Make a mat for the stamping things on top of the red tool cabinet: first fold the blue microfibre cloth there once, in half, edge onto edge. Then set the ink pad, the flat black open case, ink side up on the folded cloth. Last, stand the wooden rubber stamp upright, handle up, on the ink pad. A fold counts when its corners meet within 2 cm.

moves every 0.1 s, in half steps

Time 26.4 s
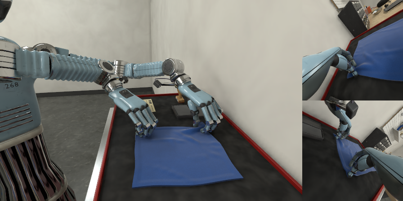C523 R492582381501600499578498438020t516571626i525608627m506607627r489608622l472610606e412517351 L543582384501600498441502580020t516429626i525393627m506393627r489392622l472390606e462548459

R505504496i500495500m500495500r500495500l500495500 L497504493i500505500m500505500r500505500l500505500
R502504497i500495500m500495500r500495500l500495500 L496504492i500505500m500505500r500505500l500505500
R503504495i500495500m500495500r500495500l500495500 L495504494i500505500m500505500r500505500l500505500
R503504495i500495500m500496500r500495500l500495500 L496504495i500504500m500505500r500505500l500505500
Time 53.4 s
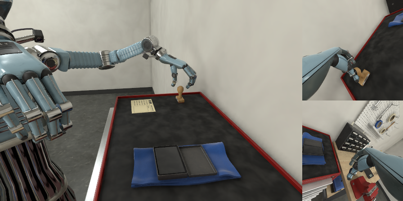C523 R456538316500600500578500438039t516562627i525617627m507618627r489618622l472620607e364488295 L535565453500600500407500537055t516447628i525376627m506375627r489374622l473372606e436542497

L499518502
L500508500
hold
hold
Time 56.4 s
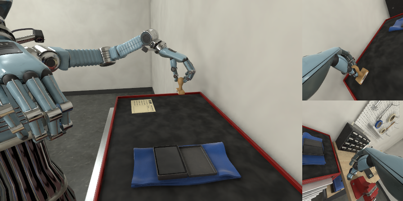C523 R457538316500600500578500438039t516562627i525617627m507618627r489618622l472620607e364488295 L535555449500600500407500537025t516431629i525390628m507390627r489396622l473393606e437536497

L483456423498500499500t501495499i499505500m500503500
L478480402t501490498i499508499m500504499
L477492396t501485496i499511498m500506498e521460483
L478498395499502497500t501484495e521450480
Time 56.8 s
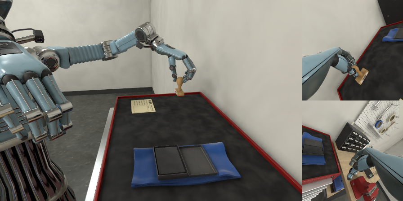C523 R456538316500600500578500438039t516562627i525617627m507618627r489618622l472620607e364488295 L530551428500600500407500537023t516430629i525391628m507390628r489396622l473393606e442528493

L476500394t502489497i499508499m500504499e528450471
L475500395t502492498i499506499m500504499
L479500400i499507499m500505499
L479500400t502487497i499510498m499506499
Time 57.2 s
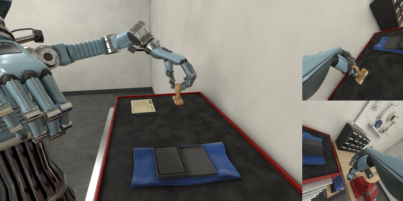C523 R456538316500600500578500438039t516562627i525617627m507618627r489618622l472620607e364488295 L526551406501600501407501537024t517430629i525390628m507390628r489396622l473393606e449519485

L477500396497502498500t501485495i499512497m499507498
L476500394497502498500t501484495i499516497m500511498r500503500l500503500
L476500394497502498500t502485493i499513498m500509498r500505500l500505500
L476500394t502486494
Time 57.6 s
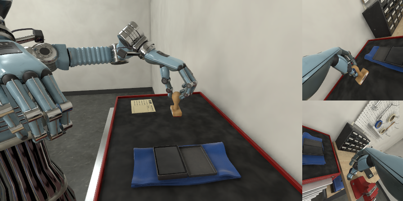C523 R456538316500600500578500438039t516562627i525617627m507618627r489618622l472620607e364488295 L521551383502600499407503538023t516430628i526391628m506391628r489400622l473397606e461530469

L476500394t503484493m500509498
L477498396499502497500t502485495i498511498m500508499
L477500396t502487496i498510499m500507499
L477502399t502489497i498509499
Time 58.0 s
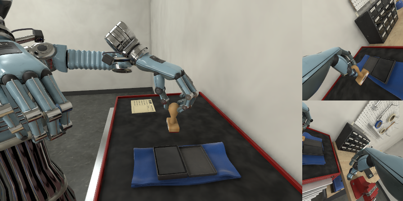C523 R456538316500600500578500438039t516562627i525617627m507618627r489618622l472620607e364488295 L516551360503600499408503538023t516430628i526391628m506391628r489401622l473398606e468535448

L478504402t502490497i498508499m500506499
L479510418498502499500t502491497
L485522444i499507499
L492532465t501491498m500505499
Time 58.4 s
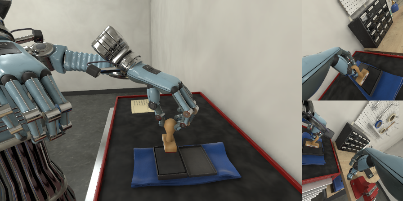C523 R456538316500600500578500438039t516562627i525617627m507618627r489618622l472620607e364488295 L513554345503600499408504539023t517431628i525391628m506392628r489401622l473398606e470538431

L496534481
L497532491498500499500t501491498
L497526498t501489496i499508498
L497516501t501486495i498510498m500507498
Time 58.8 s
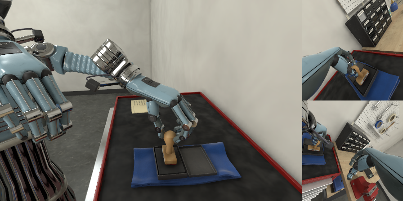C523 R456538316500600500578500438039t516562627i525617627m507618627r489618622l472620607e364488295 L512561342504600498408504538023t516431628i526391628m506392629r489401622l473398606e469542430

L500506500t501485495i498512498
Lt501487496i498510498
Lt502488496i499509498m500506498
Lt502490497i499508499
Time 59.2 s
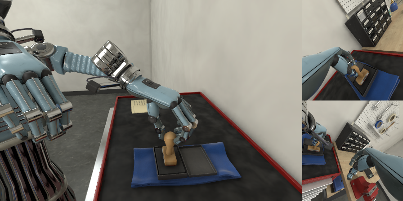C523 R456538316500600500578500438039t516562627i525617627m507618627r489618622l472620607e364488295 L512562342504600498408505539023t516431628i526391628m506392628r489401622l473398606e469542430

L499500502t501494498i499505499m500503499
Lt500499500i500501500m500501500
Lt500502500i500498500m500498500r500498500l500498500
Lt500503501i500496500m500496500r500495500l500495500
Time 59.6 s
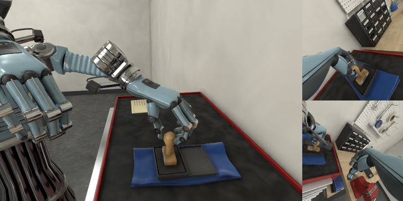C523 R456538316500600500578500438039t516562627i525617627m507618627r489618622l472620607e364488295 L512562342504600498408505539027t516433628i526390628m506390628r489399622l473397606e469542430

Lt500506500i500491500m500491500r500488500l500487500
Lt500517498i499484499m500484499r500480501l501481501
Lt500512499i499490499m500489499r500483500l500484500
Lt500506499m500495499r500489500l500490499
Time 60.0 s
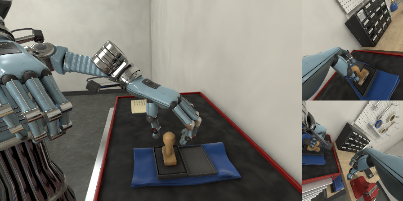C523 R456538316500600500578500438039t516562627i525617627m507618627r489618622l472620607e364488295 L512562342504600498408505539057t516449630i525376627m506376628r489379623l473377607e469542430

Lt500498499i500501500l499495499
Lm500501500r500498500
Ll500499500
hold
L500490500
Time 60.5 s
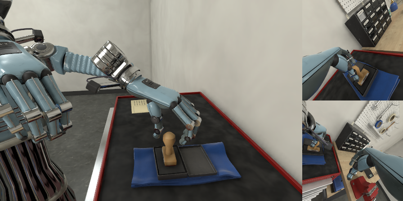C523 R456538316500600500578500438039t516562627i525617627m507618627r489618622l472620607e364488295 L512562342504600498408505539053t516446628i525377628m506377628r489376623l472373606e469542430

L500470500
L500454500
L498442499e507464490
L499438512502498501500
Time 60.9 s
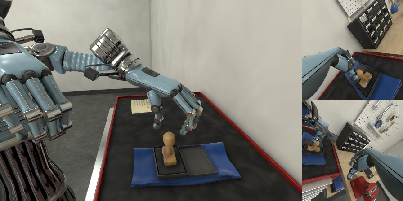C523 R456538316500600500578500438039t516562627i525617627m507618627r489618622l472620607e364488295 L512553342504600498408504539053t516446628i525377628m506377628r489376623l473373606e470537429

L500434534
L502438557502500501500
L504450576501500503500
L505462584502500504500
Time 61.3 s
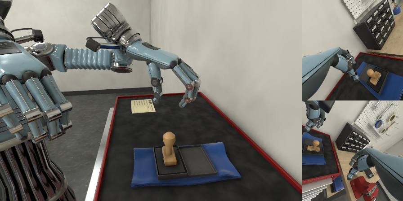C523 R456538316500600500578500438039t516562627i525617627m507618627r489618622l472620607e364488295 L513541353503600499408503538053t516446628i525377628m506377628r489376623l473373606e470531436

L505470584502500504500
L503476573502500504500
L501482552502500504500
L501488530
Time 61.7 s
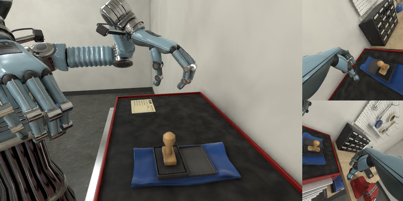C523 R456538316500600500578500438039t516562627i525617627m507618627r489618622l472620607e364488295 L513535369500600500408501538053t516446628i525377628m506377628r489376623l473373606e469528448

L501494513
hold
hold
hold
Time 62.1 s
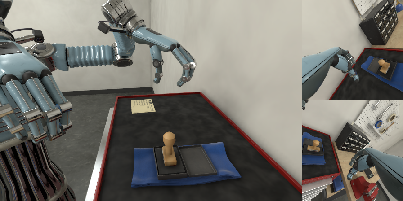C523 R456538316500600500578500438039t516562627i525617627m507618627r489618622l472620607e364488295 L513534370500600500408500538053t516446628i525377628m506377628r489376623l473373606e469527450

hold
hold
hold
hold
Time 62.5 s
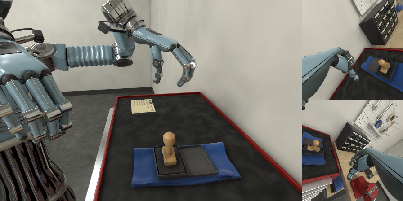C523 R456538316500600500578500438039t516562627i525617627m507618627r489618622l472620607e364488295 L513534370500600500408500538053t516446628i525377628m506377628r489376623l473373606e469527449

hold
hold
hold
hold
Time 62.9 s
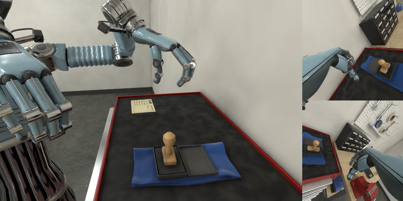C523 R456538316500600500578500438039t516562627i525617627m507618627r489618622l472620607e364488295 L513534370500600500408500538053t516446628i525377628m506377628r489376623l473373606e469527449

done
